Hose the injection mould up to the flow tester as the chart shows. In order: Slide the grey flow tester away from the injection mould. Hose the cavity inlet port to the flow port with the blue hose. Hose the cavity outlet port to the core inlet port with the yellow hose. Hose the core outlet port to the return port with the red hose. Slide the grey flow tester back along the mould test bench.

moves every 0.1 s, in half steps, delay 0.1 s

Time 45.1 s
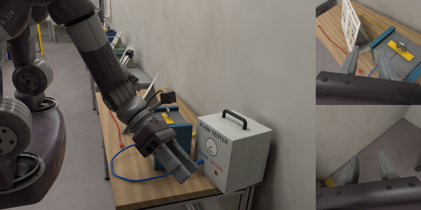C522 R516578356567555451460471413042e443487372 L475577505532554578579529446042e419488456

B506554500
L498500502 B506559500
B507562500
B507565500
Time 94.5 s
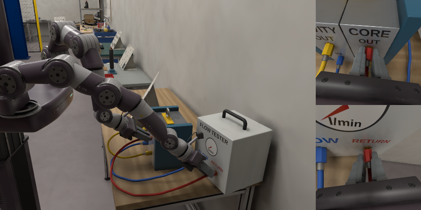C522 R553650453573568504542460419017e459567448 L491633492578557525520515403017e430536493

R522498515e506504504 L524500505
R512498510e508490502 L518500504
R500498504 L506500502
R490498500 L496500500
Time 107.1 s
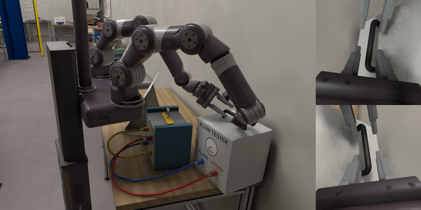C522 R580596469520548586557423529034e525519442 L573595481581548466443577471034e483518526

R499506513 L505506498
R499504508 L505504498500500500500
R500500504500502500500
hold
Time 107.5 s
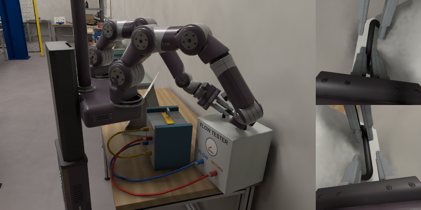C522 R579597471520548586557423529034e526520443 L573596480581548466443576471014e484520525

hold
R500500500500500500466
R499500502
hold
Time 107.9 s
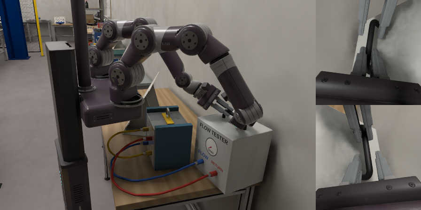C522 R580597471520548586557423529017e526520443 L573596480581548466443576471014e484520525

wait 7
R501496503
R503494503 L506496501
R503492503501502498500 L508492501
R506488507501504498500 L511490505500502500500
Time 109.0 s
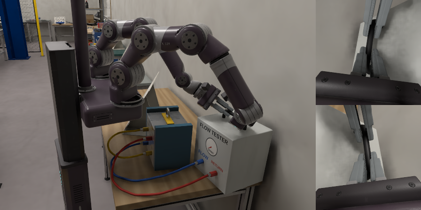C522 R580597471520548585557424529013e526520443 L573596480581548466442576471014e484520525

R508486512501506498500 L513488510499506497500
R510486517501510498500 L519486517500508496500
R514486523503512499500 L523486523502510496500
R517486527503512497500 L527486527502510496500
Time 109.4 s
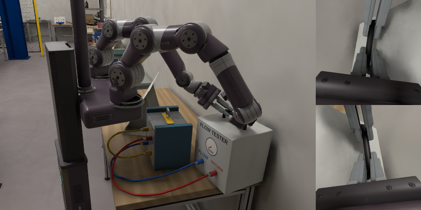C522 R580597472522549584559424529014e525518444 L574596481579548463441576472014e485520527

R518486528503512497500 L529486528502510496500
R519486530505512498500 L528488530502510495500
R518488530505510498500 L528490530502510495500
R518490530505508498500 L527490529502508496500
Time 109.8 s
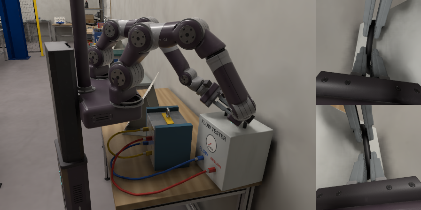C522 R581597475530550582561424524014e524516447 L576595484576548456439576477014e487520531

R516492529505508498500 L524492530502506496500
R515492531503508499500 L521492531502506496500
R515488526 L518490528
R507484518 L509486519501500498500
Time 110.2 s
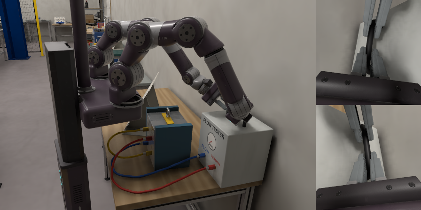C522 R583597479535549580562424520013e524515450 L579596489573548452438576481014e490521535

R499484513 L503486512
R499484513504500495500 L501486512
hold
L501486512
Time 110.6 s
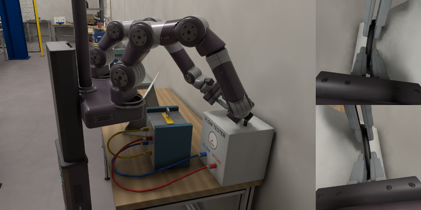C522 R584597480535549580563424519014e524514451 L580596490573548451437575481014e491520536

hold
L501486512
hold
R498484514 L500486515
R496484518 L499486517
R495484522503500497500 L497486521
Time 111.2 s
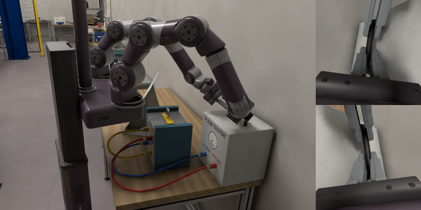C522 R584597480535549580562424519013e524514451 L580596490573548451437576481014e491520536

R494484524 L498486525
R493484525 L495486526
R494494504498500499500 L494496504498500499500
hold
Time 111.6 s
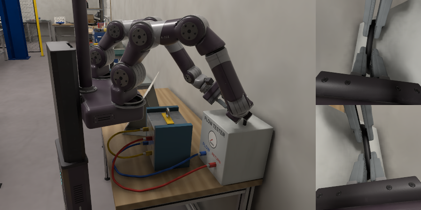C522 R584597482535549579562424519014e523514452 L580596492573548451437576481014e490520537

hold
hold
hold
hold
R494492499 L494492499500500500500
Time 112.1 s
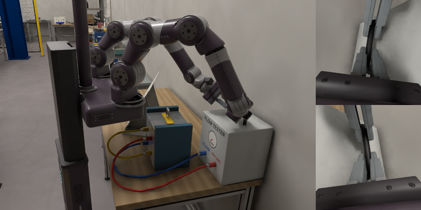C522 R584597482536550579563424519013e524514451 L580596492573548451437576481014e491520537

R492488503 L492490503
R490484507 L490486507
R489482510501498498500 L489482510
R486480516 L486480516
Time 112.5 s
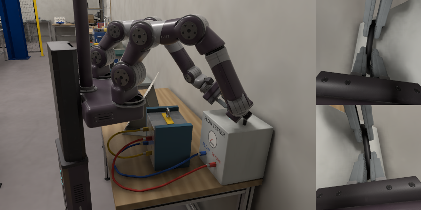C522 R584597482535550579563425519014e523513452 L580596492572548451437575481014e490520537

R484480521 L484480521
R484480526 L484480526
R483480530 L483480530
R483480530 L485480530
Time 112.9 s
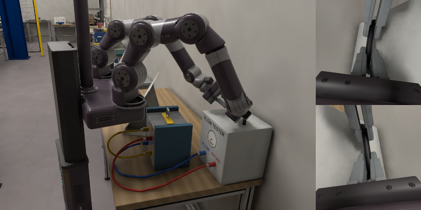C522 R584597483536550579563425520014e522512453 L580596493572549451436575481014e490518538

R485480529 L486480527
R486480522 L488480523
R487480520 L489480521
R487480519 L489480519
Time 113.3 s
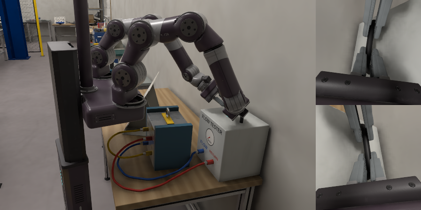C522 R582597488535551579563425520014e522511455 L578596497572549451436574481014e489517540

R488480517 L488480517
hold
hold
L492480509502500496500
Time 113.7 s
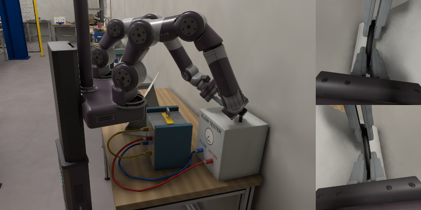C522 R582597489535551578563425521014e521511456 L578596499572549451436574480014e489516541

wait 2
R490480513 L492480514
R488480517 L490480518
R485480524 L488480523
R485480530 L485480530
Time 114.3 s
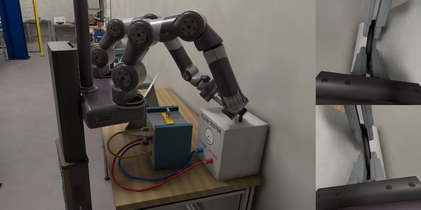C522 R582597489535551578563425520014e521510456 L578596499572549451436574480014e489516541

R483480534 L485480535
R485480535 L485480535
R484480532 L486480533
R484480530 L486480531
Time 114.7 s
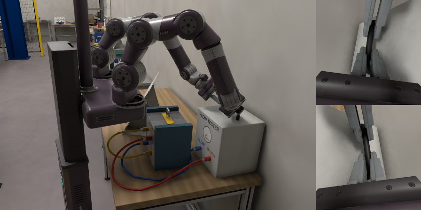C522 R580597494535551578563425520014e521510459 L576596504572549451436574480014e489515544

R484480530 L486480531
R484480530 L486480531
R487480529 L487480529
R487480529 L487480529
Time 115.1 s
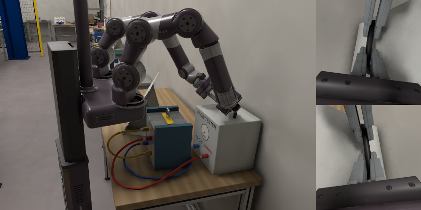C522 R579597499536551578563425520013e520509462 L574596509572549451436574481014e488514547

R487480525 L489480526
R489480519 L489480519
R491482511 L493482512
R493484506 L493484506
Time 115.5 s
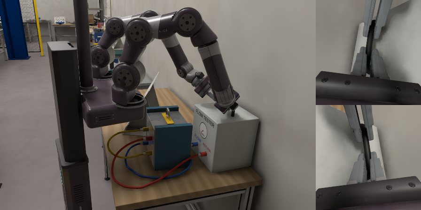C522 R578597503535551578563425521013e520508464 L574596512572549451436574480014e488513549

R493486501 L495488502
R495490498 L496490500
R495492498 L496494498
R495494496 L497494497
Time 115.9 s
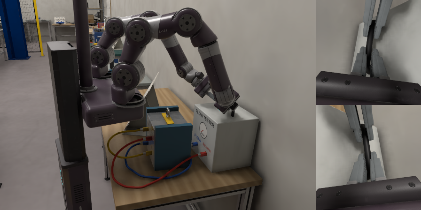C522 R578597503535551579563425520014e521509463 L574596513572549451437575480014e488514548

hold
hold
R496498498500500500500 L496498498500500500500
hold
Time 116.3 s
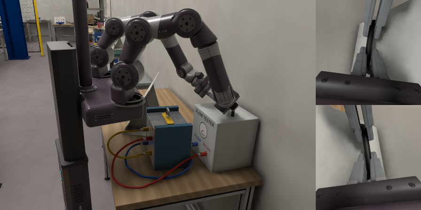C522 R578597503535550579562424520013e521510463 L574596513573549452437575480014e488514548

hold
hold
R498498499 L498498499
hold
hold
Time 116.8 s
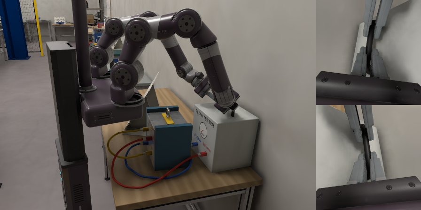C522 R578597503535550579562424520013e521510463 L574596513573549452437575480014e489514548

hold
R498498499500500500524 L498498499500500500524
hold
hold
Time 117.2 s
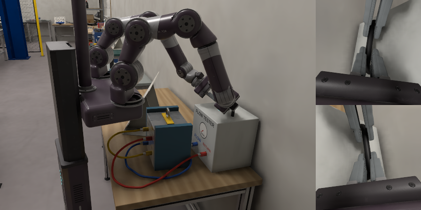C522 R578597503535550579562424520025e522510463 L574596512573548452437575480028e489515548

hold
R495496502 L495498502
R495494498 L494494499501502498500
R493490490502500501500 L492490499
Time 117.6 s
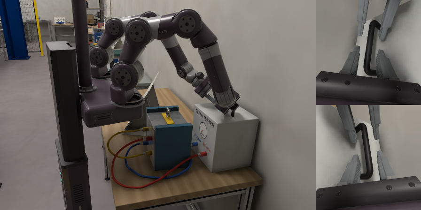C522 R578597503535550579562424520037e522510463 L574596512573549452437575480038e489515548

R488478482 L482482505
R483466473 L471470516
R478456460 L460456526
R477450448500500500528 L453450536500500500528
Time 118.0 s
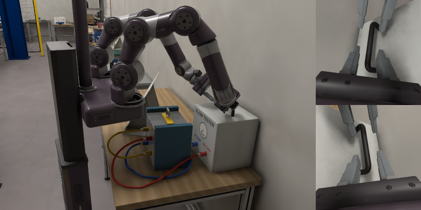C522 R576593498535549580562424520037e519507461 L571592514573548451437575481038e486511549

R479452434 L450454548
R484460423 L449462556
R487468411 L448470569
R489474406 L449476576
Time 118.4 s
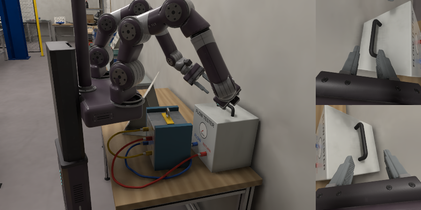C522 R572584484535549579562424519065e512501454 L560583524573548452437576481038e476501555

R490478413 L451480572
R491480426 L454482565
R491486446 L466488548
R494492469 L481492529
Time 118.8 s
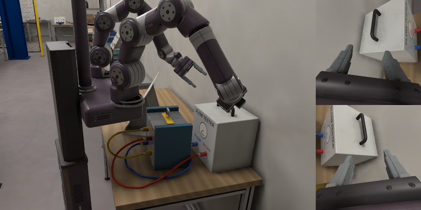C522 R570579465535549579562424519065e510501445 L549579539573548451437576481066e468494563

R498496486 L492496514
hold
hold
hold
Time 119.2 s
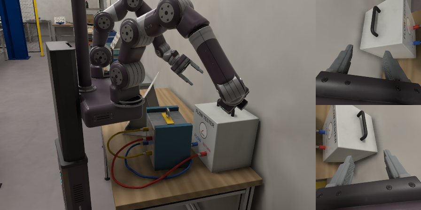C522 R570578460535550579563425520065e510502443 L547578542573548451437575481066e467493565

hold
hold
L497498503
L496496505
R497496501
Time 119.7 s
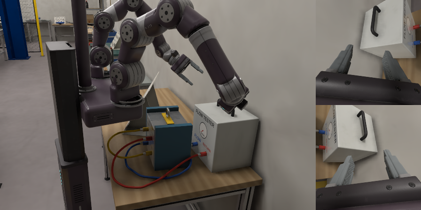C522 R570578460535550579563425520065e510502443 L547578543573549451437575481066e467493565

L496498500
hold
hold
L497498501 B497501500
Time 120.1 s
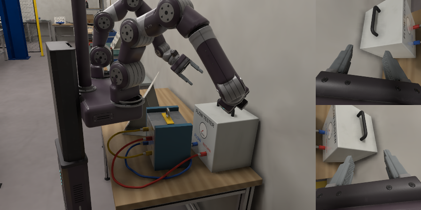C522 R570578460535550579563425520065e510502443 L547578543573548451437575481066e467493565

B488503500
B476505500
B464508500
B454511501
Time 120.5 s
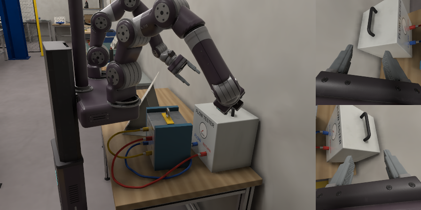C522 R564579459535550579563425520065e504502442 L541578541573549451437575481066e461493563

B447512501
B442513500
B439514500
B439513500
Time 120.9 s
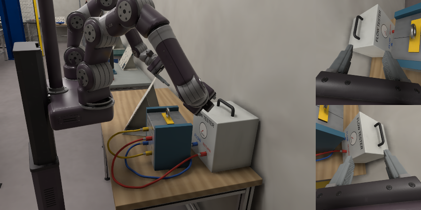C522 R538578453535550580562424520065e481501436 L515578535573548451437576481066e438493558

B442513500
B446512500
B453511500
B463508500
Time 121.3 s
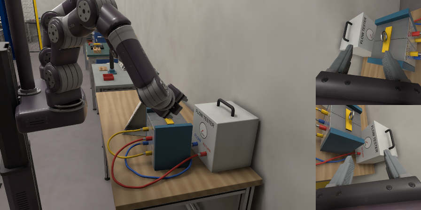C522 R513578447535549580562424520065e456502430 L490577529573548452437576481066e413493552

B473506500
B485503500
hold
hold
